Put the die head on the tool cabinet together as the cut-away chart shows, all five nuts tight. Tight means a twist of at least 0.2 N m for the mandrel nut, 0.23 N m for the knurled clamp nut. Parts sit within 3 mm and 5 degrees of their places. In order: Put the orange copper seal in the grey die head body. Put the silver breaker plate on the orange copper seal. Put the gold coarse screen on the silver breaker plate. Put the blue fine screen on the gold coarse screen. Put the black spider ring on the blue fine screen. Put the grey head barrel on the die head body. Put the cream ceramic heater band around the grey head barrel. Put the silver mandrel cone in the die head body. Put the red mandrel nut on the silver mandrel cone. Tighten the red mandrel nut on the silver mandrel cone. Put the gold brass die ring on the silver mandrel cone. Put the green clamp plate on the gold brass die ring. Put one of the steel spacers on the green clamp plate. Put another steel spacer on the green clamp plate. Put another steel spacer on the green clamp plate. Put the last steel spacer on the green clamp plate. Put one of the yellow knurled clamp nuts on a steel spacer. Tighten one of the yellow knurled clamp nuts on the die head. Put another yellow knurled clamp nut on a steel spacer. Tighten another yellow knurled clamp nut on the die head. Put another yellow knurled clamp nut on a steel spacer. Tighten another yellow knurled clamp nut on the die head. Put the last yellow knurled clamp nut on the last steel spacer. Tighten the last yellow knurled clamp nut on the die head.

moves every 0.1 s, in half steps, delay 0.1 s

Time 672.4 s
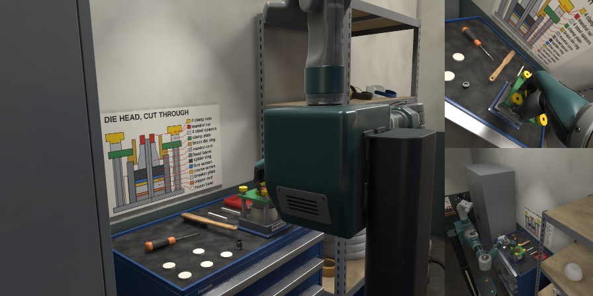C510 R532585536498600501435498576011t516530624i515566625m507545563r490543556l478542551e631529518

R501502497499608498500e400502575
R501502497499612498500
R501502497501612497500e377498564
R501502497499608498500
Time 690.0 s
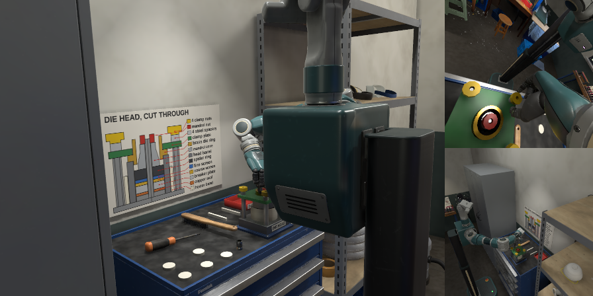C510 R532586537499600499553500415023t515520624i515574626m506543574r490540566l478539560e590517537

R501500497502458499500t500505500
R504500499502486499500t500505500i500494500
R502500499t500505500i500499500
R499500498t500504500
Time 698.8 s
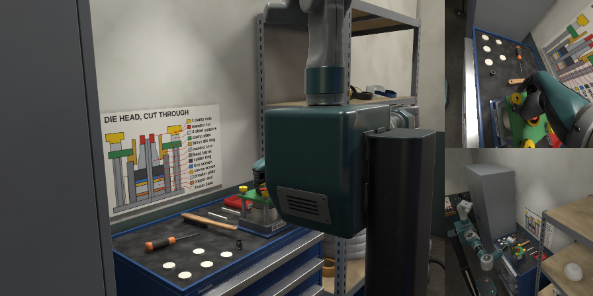C510 R532587537500600500400500506011t515529624i519565625m506545562r490542556l478542551e635531515

R497500492500582500500t506521493
R498500494500584500500t506521493i501481493
R496500495501586502500t504519494i503482494
R496500495503590501500i503483494
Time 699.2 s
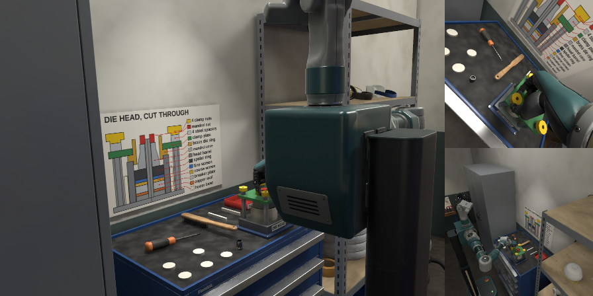C510 R532587537500600499421501561012t517528624i515565625m506545562r490543556l478542551e633531516

R496500495502596499500t503519494i503484495e434472552
R496500495500604500500i503483494
R496500495500608500500t503521493i503480493e388460567
R494500496501610497500t503522493i503479493
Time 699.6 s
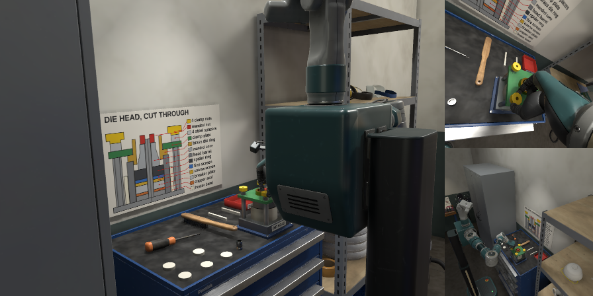C510 R533587537499600499470501595012t517528624i515565625m506545562r490543556l478542551e622526525

R497498497501612497500t504523492i504478492e376462550
R497500497501612497500
R497500497501612497500e405488524
R497500497499612498500e425486515
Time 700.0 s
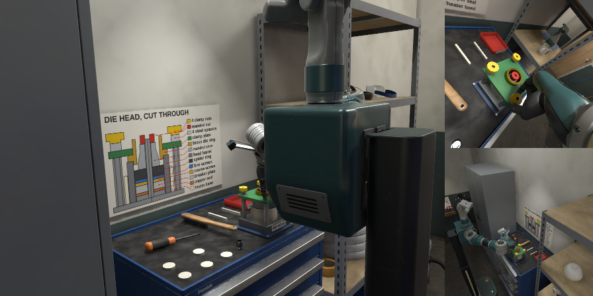C510 R532587537499600500547501588011t515529624i515565625m506545562r490543556l478542551e597519536

R497498497500592500500t503513496i502487496e444474505
R497498499500554500500t500501500i500499500
R499498498500502500500t500499500i500501500
R499498498500446500500t501498500e528494496
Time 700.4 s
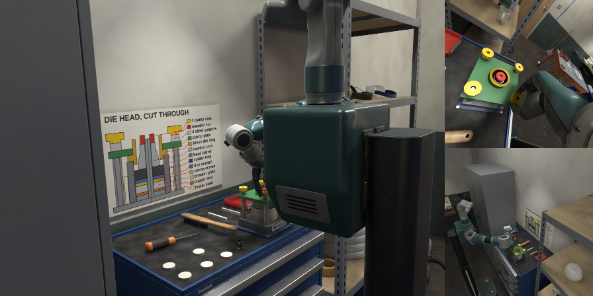C510 R532587537500600500590500544013t514528624i515568625m506545562r490543556l478542551e586516537

R501498497500408500500t501498500i500501500
R502498495502396499500t500497500i500501500
R502500495502394499500t500493500i500505500m500499504r500499502l500499501e588510478
R501500496500394500500t500493500i500504500m500498507r500498506l501498505
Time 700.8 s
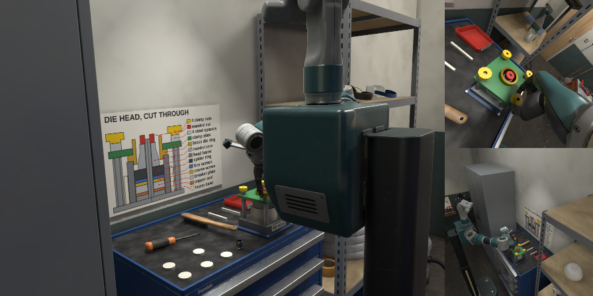C510 R532587537500600500554500584017t516525624i515569625m506545562r490543556l478542551e594516536

R501500496500394500500t500496500m500498507r500498504l500499504
R501498496501394502500m500500506r500497504l501498504
R501498496501394502500t500501500m500501505r500498504l501498503
R501498496501398502500l501499503
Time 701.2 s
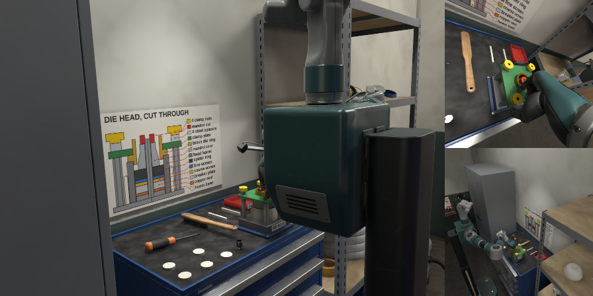C510 R532587537501600499481501598023t515520624i515573626m506543570r490541561l478540555e617522528

R501500496501404502500
R499500498501410502500m500500501r500500502l500500501
R498498501501416502500l500500501
R500498500499420503500r500501501
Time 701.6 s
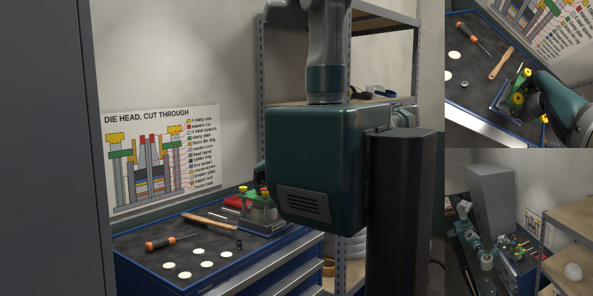C510 R532587536501600500417501556023t515520624i515573626m506543574r490539565l479538558e635531514

R499500498499420503500
R499500498499418503500
R499500498500414500500
R499498498500412500500
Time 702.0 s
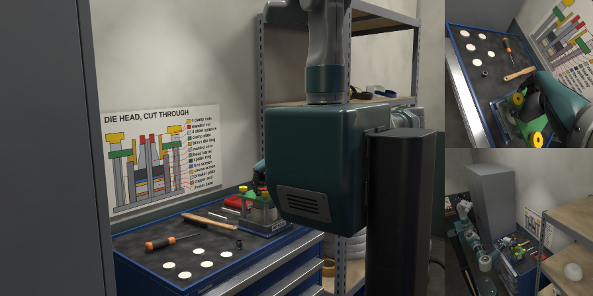C510 R532587537500600500400500501023t515520624i515573626m506543574r490540566l479539559e633530516

R499498496500408500500
R499498496500400500500
R499498496500394500500
R499498496498394501500i500499500e418470549
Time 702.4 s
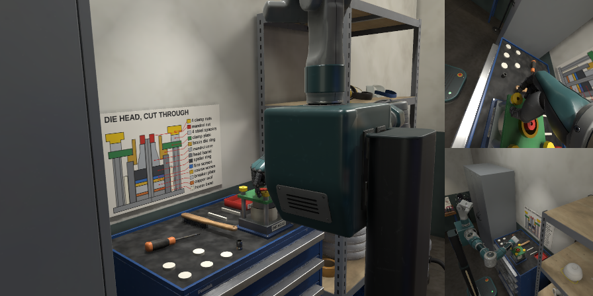C510 R532587537500600501422501437023t515520624i515573626m506543574r490540566l479539559e621525526

R499500496498422501500t500504501i500495500
R499498496500464500500
Rt500504500i500494500
R504498494502502499500t500506500i500494500
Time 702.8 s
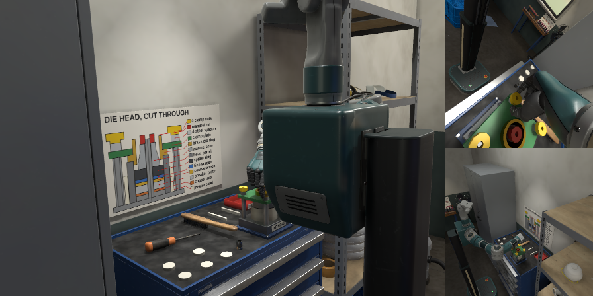C510 R532587537500600500457499410017t515524625i515569626m506543574r490540566l479539559e612522530

R503500497502504499500i500494500
R499500498500504500500t500501500i500498500
Rt502516495i503483494m500500499r500500499l500501499
R499500498500502500500t503530488i505469486m500500497r500500497l500500498
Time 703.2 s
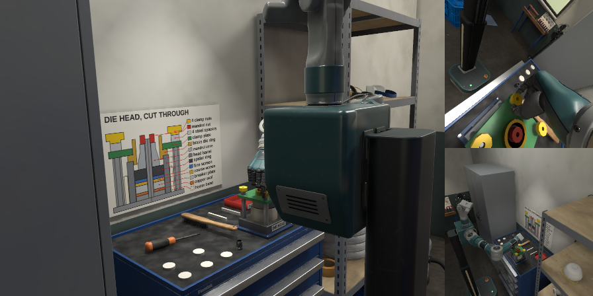C510 R532587537500600500455500411014t515526625i515566626m506543574r490540566l479539559e613522530

Rt505539482i507462480l501500497
Rm500500497r500500497l501501497
Ri506462480m500500497r500500497l501501497
R501498496500530500500m500500497
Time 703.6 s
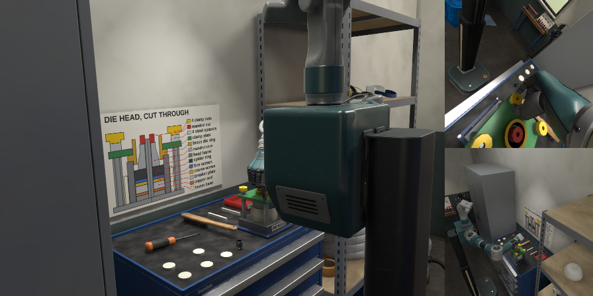C510 R532587537500600500454500411011t515528624i516564625m506543571r491540562l479539556e613523530

R499498496502574499500m500500497r500500497l500500498
R501498496502602499500
R501498496500608500500m500500497r499501497l500500498
R499498496498602501500
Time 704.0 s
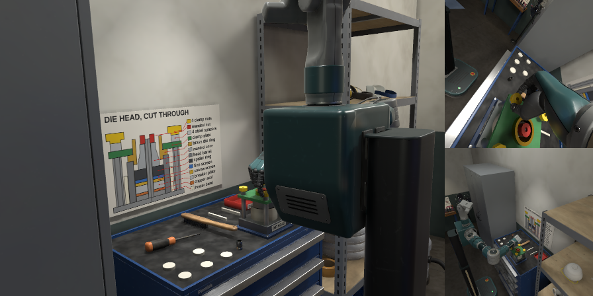C510 R532587537500600501421501439011t516528624i515564625m507544567r491540559l479540553e623526524

R499498496501594502500m500500497l500501499
R499498496501586502500
R499500496500582500500m500501498r500501499l500501499
R499500496499582498500
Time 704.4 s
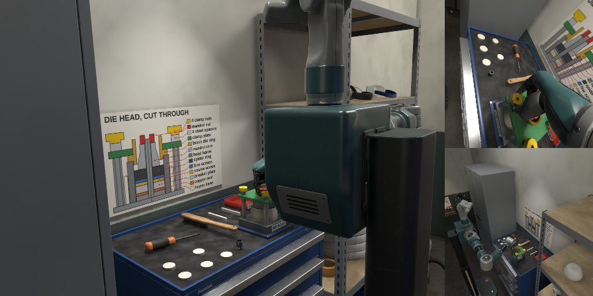C510 R532587537500600500401500510011t515528624i515564625m507544564r490541557l479541552e635531514

R499498496499582498500
R499498496502576499500r500502499
R499498496502568499500
R496498495502562499500
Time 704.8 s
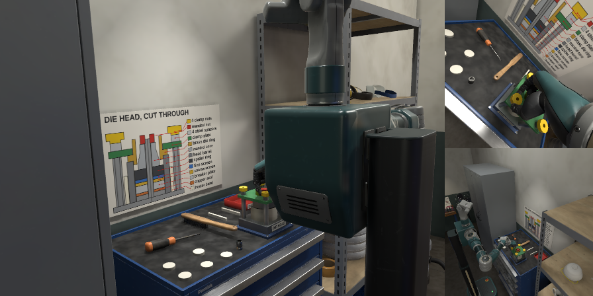C510 R532587537500600500418500557011t515528624i515564625m507545563r490542556l478541551e634531515

R496498495500558500500
R497498497500558500500e459482534
R499498496499560498500
R499498496501560497500
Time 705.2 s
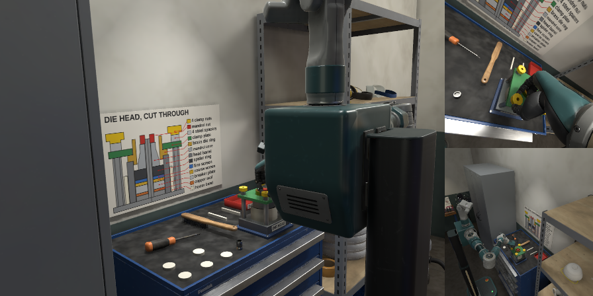C510 R532587537499600500449500586011t513528624i515564625m507545563r490543556l478541551e628528521

R499498496501558497500e441476537
R499498498501540497500t511538483l500501500
hold
hold
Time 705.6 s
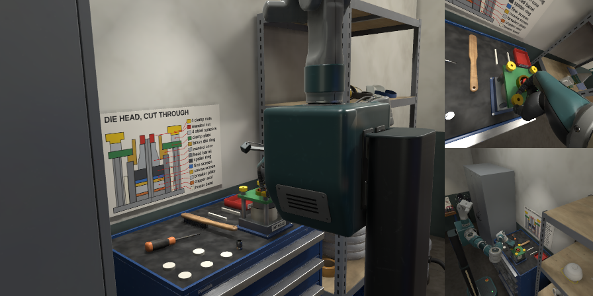C510 R531587537499600501485499599011t509528624i515564625m507545563r490543556l478542551e616524528

R501498497499526498500t514538482
R501498496499552498500
R499500496499564498500i507463481e430480530
R499498496499560498500
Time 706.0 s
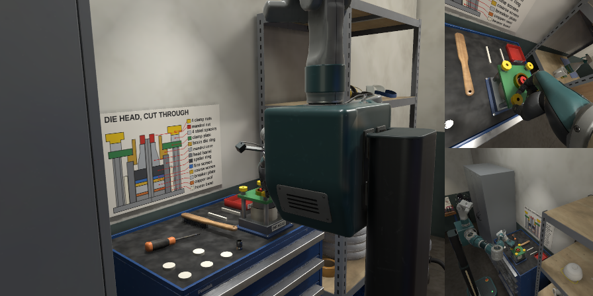C510 R532587537499600500508500600011t510528624i516564625m507545563r490543556l478542551e606521533

R501498496499540498500
Rt518538482
hold
hold
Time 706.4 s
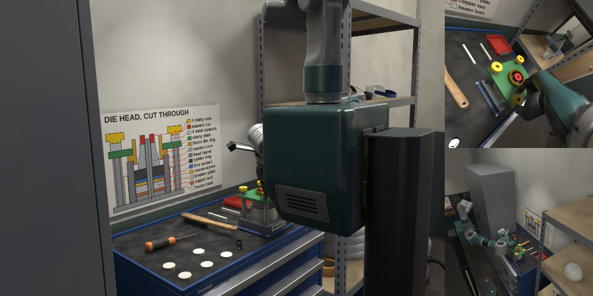C510 R532587537500600500530500595010t506529623i517564625m507545563r490543556l478542551e601520535

R501498496500516500500t520538482
R501498496500530500500
R499498496499534498500t521539481
R499498496497532499500
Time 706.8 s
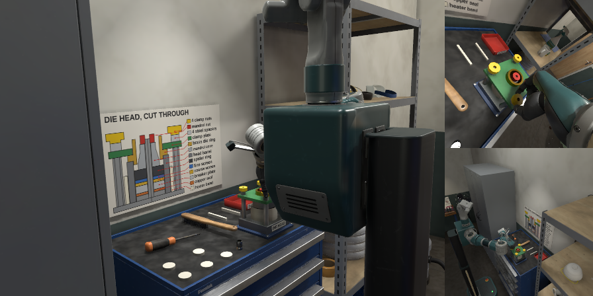C510 R532587537499600501539500592011t507529623i517564625m507545563r490543556l478542551e599520535

R499498496498522501500
hold
R499498496500504500500t523539480i506464481
hold
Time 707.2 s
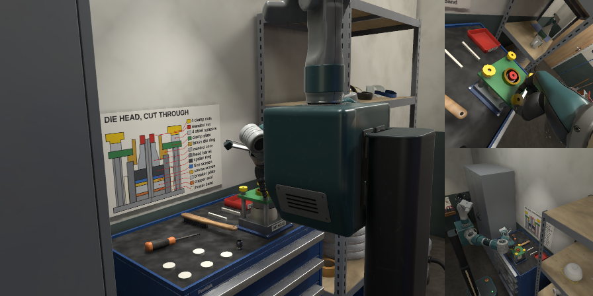C510 R532587537500600500552500586011t507529623i518564625m507545563r490543556l478542551e595520536

Rt522537483i505466484
R499492496500504500500t521530488i504473489
R501486496500506500500t514521494i502481494
R501480496t505508499i501493498
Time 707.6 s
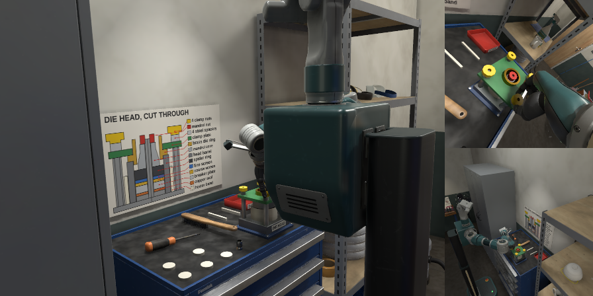C510 R532587537500600500552500586011t508528624i515564625m507545563r490543556l478542551e595520536

R501476496500506500500t499501500i501499500
R500476494t500500499i501500500e501488497
R502488495500506500500t499499499i501501499e504490499
R501498497t502494500i500506500m500499503r500498502l500499502
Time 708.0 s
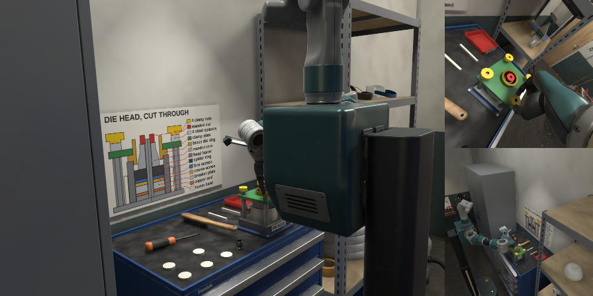C510 R532583537500600500554500584012t508528623i516564626m507545563r490543556l478542551e595518536

R500500500t504492501i499509500m500499507r500499504l500499503
R499500498500502500500t505494501i499506500m500499508r500498507l501498505
Ri499503500m500500506l501499503
Rt502499500m499500504r500500503l501498503
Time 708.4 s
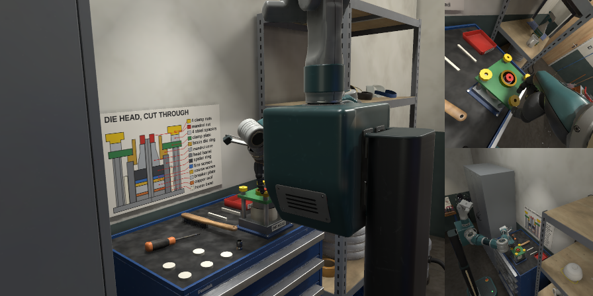C510 R532583537500600500556500583023t513520624i516573625m507543570r490541561l478540555e595518536

Rt502500500m499500503r500500502l501499503
Rm500500502r500500502
R499498498500502500500r500499503l500500502
R499494496500506500500
R501478496l500500501
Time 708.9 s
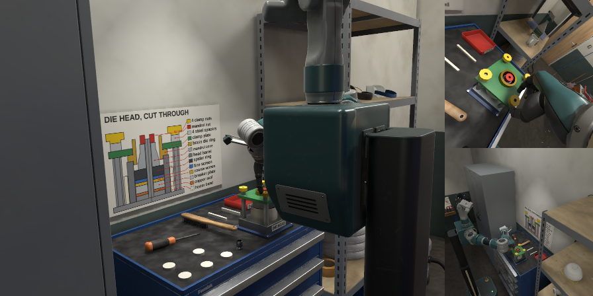C510 R532583537500600500557500582023t515520624i515573625m506543574r490540566l479539559e594518536

R501456496t500497500i500503500e509480495
R507434495t500496500i500504500e519458489
R514418497t500498500i500503500e525444482
R523414498t500494500i500507500e537452478
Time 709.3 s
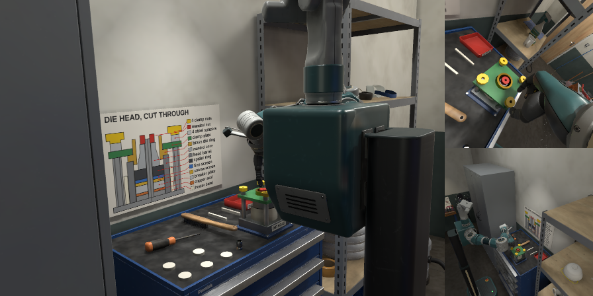C510 R532573537499600500559500581028t515517624i515576625m506543574r490540566l479539559e597510534

R528422500t500498500i500502500e540464477
R526440501t500493500i500506500e536478481
R520458501t500490500i500509500
R508480499
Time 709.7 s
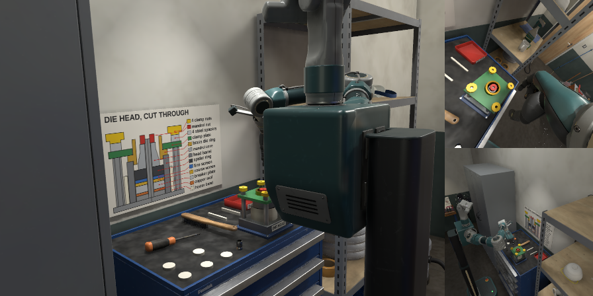C510 R537559538499600500559500581033t515514624i515580625m506543574r490540566l479539560e603505531

hold
hold
hold
hold
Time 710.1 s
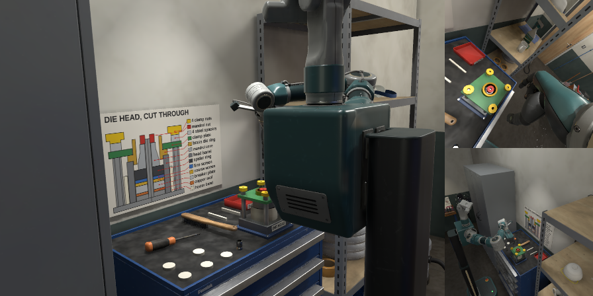C510 R538557538499600500559500581047t515505624i515589625m506543574r490540566l479539560e604504530

hold
hold
hold
hold
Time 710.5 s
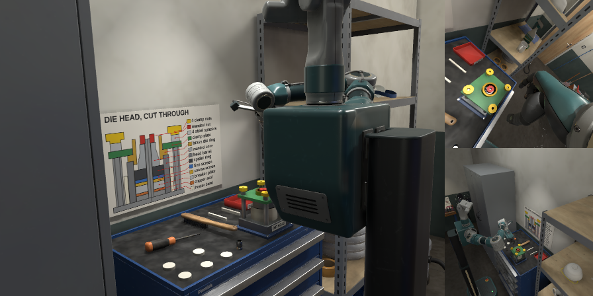C510 R538557538500600500559500581047t515504624i515589625m506543574r490540566l479539560e604505530

hold
hold
hold
hold
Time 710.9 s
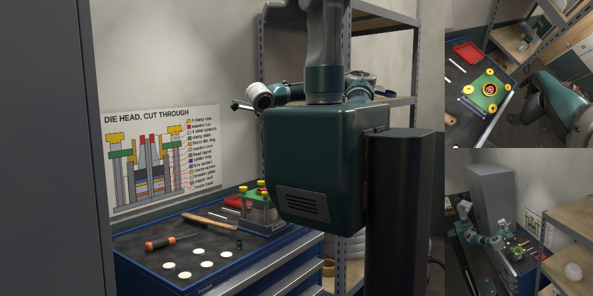C510 R538557538500600500559500581047t515504624i515589625m506543574r490540566l479539560e604505530

done
